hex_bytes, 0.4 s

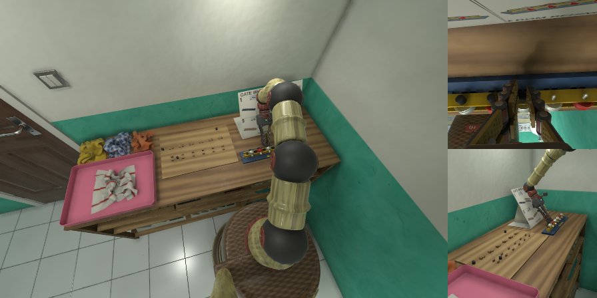R 264 884 582, 14 80 -59, 97 0 24, 14. Base. Camera 934, 0 86 52, 100 0 0

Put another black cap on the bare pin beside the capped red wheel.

7E97FF810800800800EC3800800800
